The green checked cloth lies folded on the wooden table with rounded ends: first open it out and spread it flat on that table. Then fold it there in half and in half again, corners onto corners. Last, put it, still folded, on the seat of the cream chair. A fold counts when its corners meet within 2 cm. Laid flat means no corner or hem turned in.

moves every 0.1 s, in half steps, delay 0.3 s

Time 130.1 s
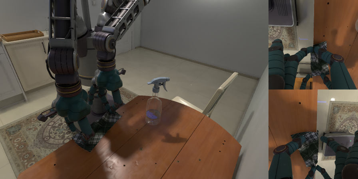C532 R435630368494600505425492566063t500453733i537664707m500544735r463664707e429461437 L465628411500600500576500434000t500518732i537362727m500490735r463376732e508493501

R497506506494500494500
R494512508487500484500t500502500
R490518513479500476500
R488522514475500469500
R491520514478500471500t500500499
R491516511485500479500
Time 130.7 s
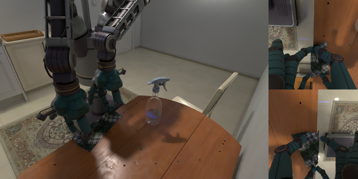C532 R435632368503600497425504565061t500455732i537664707m500544735r463664707e421456436 L465628411500600500576500434000t500518732i537362727m500490735r463376732e508493501

R496512507489500483500t500499500
R498510507490500484500t500499500
R496512507490500484500
R496512507490500484500
R496510504490500484500
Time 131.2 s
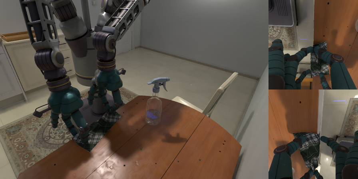C532 R434635370521596481427528563061t500454732i537664707m500544735r463664707e394453431 L465628411500600500576500434000t500518732i537362727m500490735r463376732e508493502

R497510506490500484500
R497510506490500484500
R494510506490500484500
R493510507489500483500e384554493
R491510508488500481500e385560497 Le503510500
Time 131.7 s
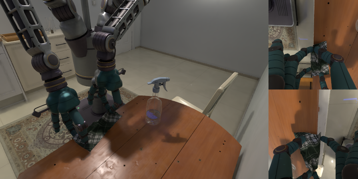C532 R433637370531591472431542560063t500453732i537664707m500544735r463664707e368460427 L465628411500600500576500434000t500518732i537362727m500490735r463376732e508493502

R493510510486500480500
R489512511483500480500t500502501
R484510515483500480500e373584515
R483510517486500480500t500503500e385580520
R483508517489500483500e398570524
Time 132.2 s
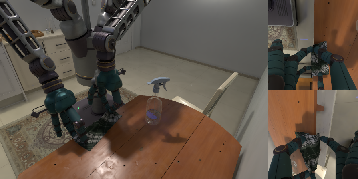C532 R431639372543581461438558553064t500452732i537664707m500544735r463664707e342473427 L465628411500600500575500434000t500518732i537362727m500490735r463376732e508494502

R484506515493500487500e423554522
R486504514494498491500
R489502511
R491502508t500502500
Rt500502499
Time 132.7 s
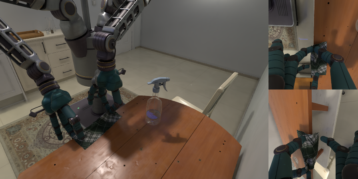C532 R428640375551574456444567549062t500453732i537664707m500544735r463664707e322487431 L465628411500600500576500434000t500518732i537362727m500490735r463376732e509494502

Rt500501500
hold
hold
hold
R500500503t500502499m500499500
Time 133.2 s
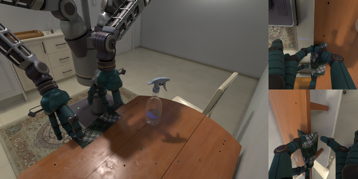C532 R427641375552573456445568548062t500454732i537664707m500544735r463664707e319488432 L465628411500600500575500434000t500518732i537362727m500490735r463376732e509494502

R501498501501500501500m500497499
R503494500504500504500t500506499i500495504m500492498r500496504
R503492500506500509500t500504500i500501500m500495500r500501500
R503492500507500510500i500499501m500497500r500499501
R503492500507500510500i500502498m500500501r500502499
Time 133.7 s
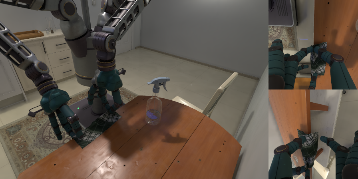C532 R427640375551574456444567549057t500456731i537663707m500541734r463663707e320487432 L465628411500600500576500434000t500518732i537362727m500490735r463376732e509494502

R504492499508500509500t500504500i500501499m500496500
R504490499507500510500
R504490499507500510500t500504500m500496500
R503492500507500510500t500504500m500496500
R504492499507500510500t500504500m500496500
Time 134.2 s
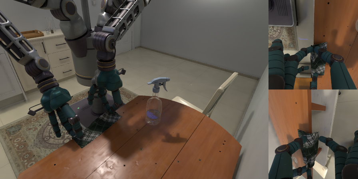C532 R428638375546580461440560553046t500461732i537664707m500535734r463664707e332476430 L465628411500600500576500434000t500518732i537362727m500490735r463376732e508494502

R503494500507500510500t500504500m500496500
R504494499506500509500t500504500m500496500
R501494499t500504500m500496500
R503496500503500503500t500504500m500496500
R501498501500500500500t500504500m500496500
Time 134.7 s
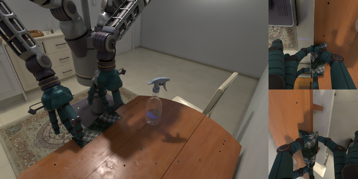C532 R428637374540585466436553556035t500466731i537664706m500530734r463664707e344467429 L465628411500600500576500434000t500518732i537362727m500490735r463376732e508494502

R503500503496500496500t500504500m500496500
R500504503492500491500t500504500
R500504503487500487500t500504500m500496500
R501504501486500486500t500504500
R500502500487500484500t500501500m500499500
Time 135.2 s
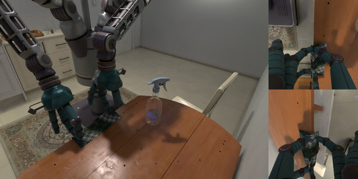C532 R429636374541584465437554555024t500472731i537664706m500524734r463664707e343468429 L465628411500600500576500434000t500518732i537362727m500490735r463376732e508494502

R501500501492500489500t500504499i500496504m500494498r500496503
R499500501t500508497i500491508m500488495r500490508
Rt500511496i500490508m500483493r500490508
Rt500509497i500490508r500490508
Ri500490508m500494499r500490507
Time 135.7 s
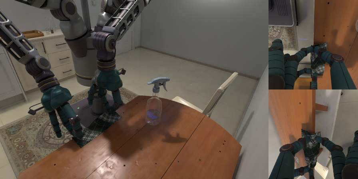C532 R429636373548577458442564550006t500479730i537658712m500513731r463657712e329478430 L465628411500600500576500434000t500518732i537362727m500490735r463376732e509494502

Rt500503500i500490507m500497500r500489507
Rt500501500i500489507m500500501r500489507
Rt500501500i500489507r500489507
Rt500500501i500489506m500502502r500489506
Rt500499501i500492504m500504502r500490506
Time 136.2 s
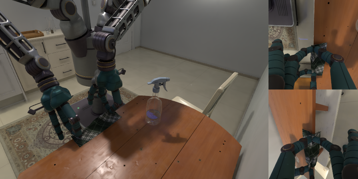C532 R429636374548577458442564550000t500481729i537642723m500510730r463641723e328479431 L465628411500600500575500434000t500518732i537362727m500490735r463376732e508494502

Ri500498501r500497502
Rt500499501i500504497m500503501r500505498
Ri500509495m500502501r500510494
Rt500499501i500511493m500502501r500512493
Rt500499501i500511493m500502501r500512492
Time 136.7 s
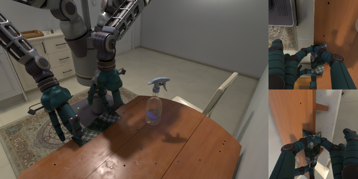C532 R429636373548577458442564550005t500481730i537635727m500514732r463634728e327479431 L465628411500600500576500434000t500518732i537362727m500490735r463376732e508494502

Ri500510493r500510493
Ri500509494r500509494
Ri500507495r500507495
Ri500506496r500506496
R500502503t500499500i500504497m500501500r500504497
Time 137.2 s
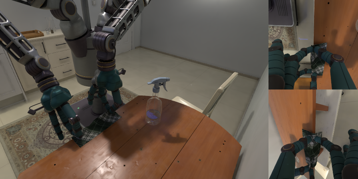C532 R429636373548577458442564550009t500479731i537651717m500516734r463651717e327479431 L465628411500600500576500434000t500518732i537362727m500490735r463376732e508494502

R499498504503500503500t500497500i500504496m500504501r500504496
R497496506506500506500t500494500i500506495m500508501r500506495
R496496507507500507500t500493501i500507494m500510501r500507494
R494498506506500509500t500494500
R494502506506500509500
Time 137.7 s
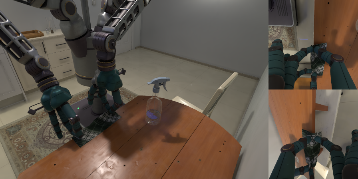C532 R429636374547578459441562551015t500476731i537659711m500520734r463659711e330477431 L465628411500600500576500434000t500518732i537362727m500490735r463376732e509494502

R499500501504500507500i500501499
R501502501504500504500
R500504503503500503500
R500504503
R501502501
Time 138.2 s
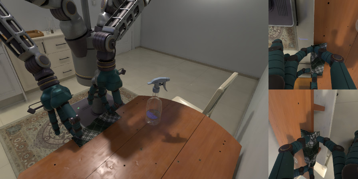C532 R428636374543582463438557554028t500470732i537664707m500527735r463664707e337471430 L465628411500600500576500434000t500518732i537362727m500490735r463376732e508494502

R504502499
R507500496
R509500494
R509500494t500500501
R509500494
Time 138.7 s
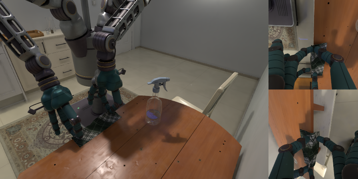C532 R429637374543583463438556554028t500470731i537664706m500527735r463664707e339471429 L465628411500600500576500434000t500518732i537362727m500490735r463376732e508494502

R506500497
hold
hold
hold
hold
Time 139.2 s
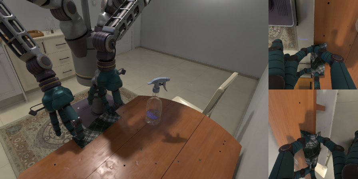C532 R431637372543583463438556554028t500470732i537664706m500527735r463664707e341471428 L465628411500600500576500434000t500518732i537362727m500490735r463376732e508494502

hold
hold
hold
Rt500501500
Rt500501499
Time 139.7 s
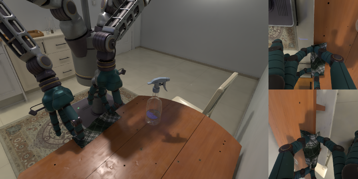C532 R431637372543583463438556554028t500471732i537664706m500527735r463664707e340471428 L465628411500600500576500434000t500518732i537362727m500490735r463376732e508494502

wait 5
Rt500501500m500498500
Rt500504500m500494500
hold
Rt500505500m500494500
Rt500505500m500494500
Rt500501500m500494500
Rm500493499
Rm500492499
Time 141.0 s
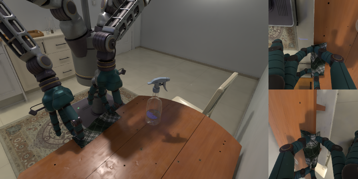C532 R431636372543583463438556554019t500473732i537664706m500520735r463664707e340471428 L465628411500600500576500434000t500518732i537362727m500490735r463376732e508494502

Rt500503499m500495498
Rt500507498i500495504m500490496r500495504
Rt500511497i500490508m500485494r500490508
Rt500511496i500490508m500485493r500490508
Rt500506498i500490508m500491496r500490508
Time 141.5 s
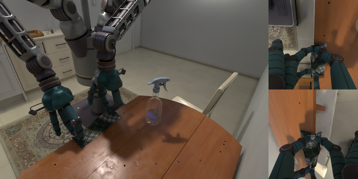C532 R430636373543583463438556554016t500473732i537663707m500517735r463663708e340471429 L465628411500600500576500434000t500518732i537362727m500490735r463376732e508494502

Ri500490507m500494498r500490507
R501504499i500491506r500489507
R500502500i500494505r500494504
R499500501i500497502
Rm500494498
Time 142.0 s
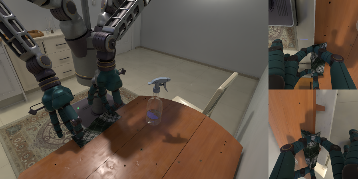C532 R430636373543583463438556554008t500477731i537647720m500514733r463646720e340470429 L465628411500600500576500434000t500518732i537362727m500490735r463376732e508494502

R499498504t500503499i500497502r500498502
R499498504t500504499i500496503m500493497r500495503
R499496504t500504499i500493504m500493497r500493504
R497496503t500505499i500493504m500493497r500494504
R496494504i500493504m500493498r500492504
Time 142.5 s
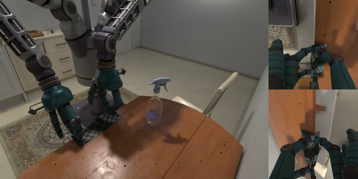C532 R430636373543583463438556554003t500479730i537642723m500510732r463642723e340470429 L465628411500600500576500434000t500518732i537362727m500490735r463376732e508494502

Rt500505498i500491504m500492497r500492504
R497496506i500492504
Ri500493503m500492497r500494503
R499498504r500494503
Ri500497501
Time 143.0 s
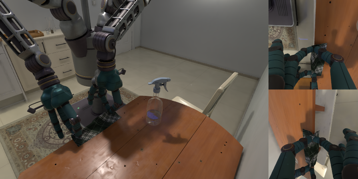C532 R429635374543583463438556554000t500480730i537629730m500509732r463631729e339469430 L465628411500600500576500434000t500518732i537362727m500490735r463376732e508494502

Ri500498501
hold
Rr500499500
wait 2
R497490506506498509500t500507498m500490496 L493498510
R494480508513498516500t500509497m500487494 L486498517500498500500
R494474508514498517500 L481496521
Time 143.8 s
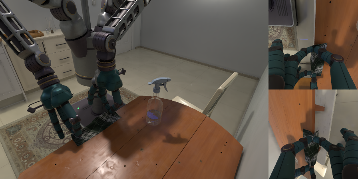C532 R429634374543583463438556554000t500480730i537624732m500508732r463624732e339469430 L465628411500600500576500434000t500518732i537362727m500490735r463376732e508494502

R490478507514498517500t500509497m500486494 L483498520500498500500
R486486508511498517500 L483496514
R490482507511500517500 L483496514
R489486511511500517500t500510497 L486496514
R490484510511500517500 L484496515
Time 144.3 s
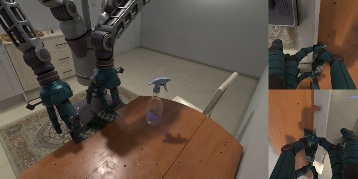C532 R427631376535590472431544558000t500481731i537624732m500508732r463624732e358454433 L461627415500600500576500436000t500518732i537362727m500490735r463376732e508491502

R486488514511500517500t500510496 L484498515
R486488511512500519500m500485493 L483498517
R483490514514500520500e604480518 L483498520
R480492517515500524500e606488517 L477498522
R474496522518500527500e609496514 L474500525
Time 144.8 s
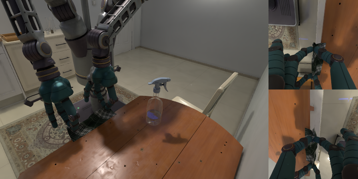C532 R423627379523596483427529562000t500481731i537624732m500509733r463624732e380445437 L457626418500600500577500436000t500518732i537362727m500490735r463376732e507488503

R476498521519500529500 L471500525
R477502519518500527500 L474502525
R486502514511500520500 L481502518
hold
hold
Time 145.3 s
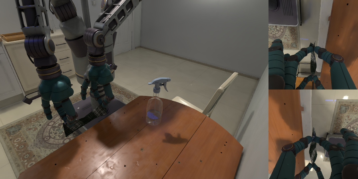C532 R418626383506600497423507564000t500481731i537624732m500509733r463624732e402444440 L452626423501600500576499436000t500518732i537362727m500490735r463376732e506485503

hold
hold
hold
hold
hold
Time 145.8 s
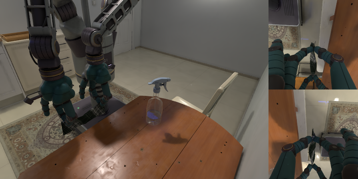C532 R417626384500600500423500564000t500481731i537624732m500509733r463624732e406444440 L450626424500600500576500436000t500518732i537362727m500490735r463376732e506485503

hold
hold
hold
hold
hold
